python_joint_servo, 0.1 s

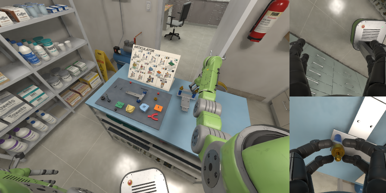R joints 31 41 24 44 126 141 11, 577 -497 81, 0 0 -100, 11 99 0, 17, tips 18 -16 130, 18 16 131, -18 16 130, -18 -16 131. L joints 65 -53 94 76 106 164 130, 203 461 87, 0 0 -100, 0 -100 0, 126, tips 18 74 147, 18 -74 147, -18 -74 147, -18 74 147. Torso joints 744. Base. Head -10 50. Camera 109 -14 686, 63 -11 -77, -17 -98 0
right.servo_j([0.546, 0.722, 0.419, 0.769, 2.196, 2.457, 0.185])
right.gripper.move(0.017)
right.move_thumb(0.018, -0.016, 0.130)
right.move_index(0.018, 0.016, 0.131)
right.move_middle(-0.018, 0.016, 0.130)
right.move_ring(-0.018, -0.016, 0.131)
left.servo_j([1.143, -0.923, 1.649, 1.333, 1.850, 2.857, 2.277])
left.gripper.move(0.126)
left.move_thumb(0.018, 0.074, 0.147)
left.move_index(0.018, -0.074, 0.147)
left.move_middle(-0.018, -0.074, 0.147)
left.move_ring(-0.018, 0.074, 0.147)
torso.move(0.744)
base.move(0.000, 0.000, 0.000)
head.move(-0.174, 0.877)

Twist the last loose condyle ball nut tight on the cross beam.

right.servo_j([0.547, 0.701, 0.492, 0.695, 2.222, 2.420, -0.278])
right.gripper.move(0.016)
right.move_thumb(0.018, -0.015, 0.130)
